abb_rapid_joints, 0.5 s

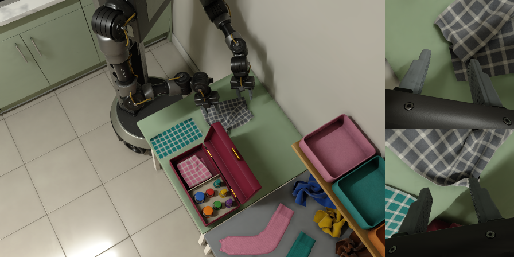R joints 10 13 -46 98 21 -82 -87, 472 -138 102, 39 -6 -92, 85 40 34, 48. L joints 30 1 -42 66 -28 -61 -9, 584 16 96, 38 -17 -91, -91 -23 -34, 48. Torso joints 944. Base. Camera 714 -936 1753, -16 37 -91, 89 46 3
T_ROB_R: MoveAbsJ [10.0,13.0,-46.1,98.1,21.3,-81.8,-87.0], vmax, fine, tool0;
T_ROB_R: g_MoveTo 48.3;
T_ROB_L: MoveAbsJ [30.1,1.5,-41.9,66.4,-28.3,-61.5,-8.6], vmax, fine, tool0;
T_ROB_L: g_MoveTo 48.3;
Set_torso [944.2];
Set_base [0.0,0.0,0.0];

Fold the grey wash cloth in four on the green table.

T_ROB_R: MoveAbsJ [8.1,9.6,-43.9,97.9,27.9,-88.0,-77.8], vmax, fine, tool0;
T_ROB_R: g_MoveTo 52.3;
T_ROB_L: MoveAbsJ [33.6,2.0,-49.2,62.6,-30.4,-62.3,-14.9], vmax, fine, tool0;
T_ROB_L: g_MoveTo 52.3;
